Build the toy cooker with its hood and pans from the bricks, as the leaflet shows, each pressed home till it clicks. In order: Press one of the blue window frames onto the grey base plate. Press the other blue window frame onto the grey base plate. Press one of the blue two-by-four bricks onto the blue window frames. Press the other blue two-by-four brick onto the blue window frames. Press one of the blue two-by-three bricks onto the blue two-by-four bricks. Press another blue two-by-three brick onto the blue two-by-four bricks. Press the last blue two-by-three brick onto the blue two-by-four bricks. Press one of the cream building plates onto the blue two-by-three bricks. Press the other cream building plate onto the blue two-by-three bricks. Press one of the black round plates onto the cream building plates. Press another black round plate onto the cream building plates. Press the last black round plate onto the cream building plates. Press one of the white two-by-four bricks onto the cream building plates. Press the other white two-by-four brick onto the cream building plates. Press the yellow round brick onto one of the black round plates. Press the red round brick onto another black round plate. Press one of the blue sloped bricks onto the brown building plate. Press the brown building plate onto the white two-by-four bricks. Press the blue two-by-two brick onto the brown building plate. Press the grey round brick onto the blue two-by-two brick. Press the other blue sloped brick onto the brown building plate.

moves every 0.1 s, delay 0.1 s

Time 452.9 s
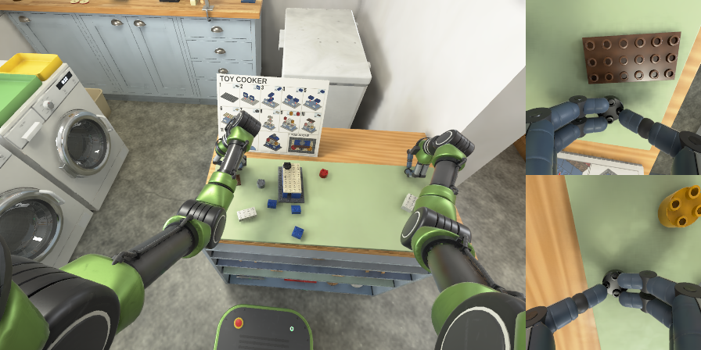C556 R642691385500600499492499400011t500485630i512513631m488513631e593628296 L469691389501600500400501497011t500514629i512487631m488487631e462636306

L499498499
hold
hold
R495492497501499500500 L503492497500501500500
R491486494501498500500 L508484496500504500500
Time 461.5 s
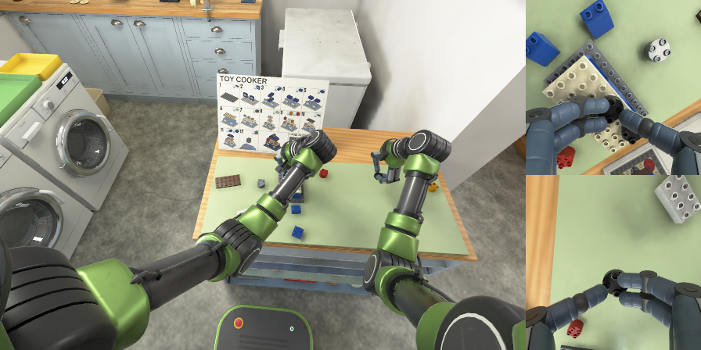C556 R602675369499600499528499404011t500485629i512513631m488513631e573647278 L522679373492600504430492571011t500515629i512487631m488487631e483638293

Rt500504499i500496498m500496498 L500501499t500496497i500502499
hold
hold
hold
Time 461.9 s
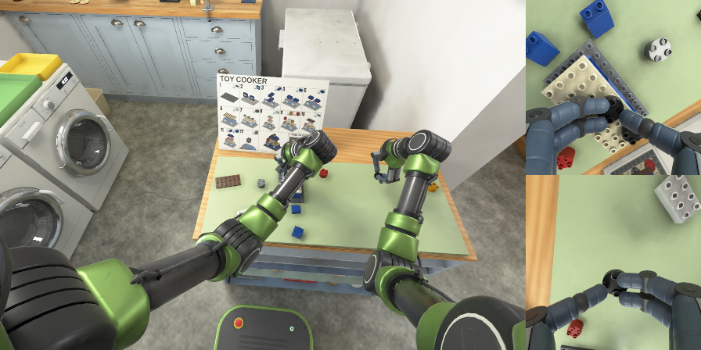C556 R602675369499600499528499404011t500485630i512513631m488513631e573647278 L522680373492600504430492571011t500515629i512487630m488487630e483638293

L499502500499500498500
L499504500498500497500
L499506500498500495500
L498508499497500495500
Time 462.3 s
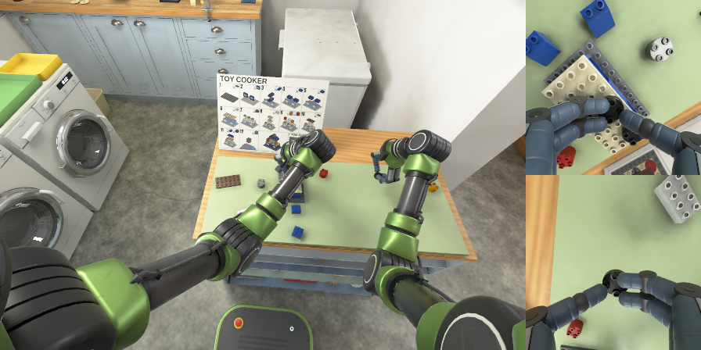C556 R602675369499600499528499404010t500485630i512513631m488512631e573647278 L522680374494600502430494571011t500515629i512487630m488487630e483638293

L498509499497500494500
L498510499497500495500
L498509499
hold
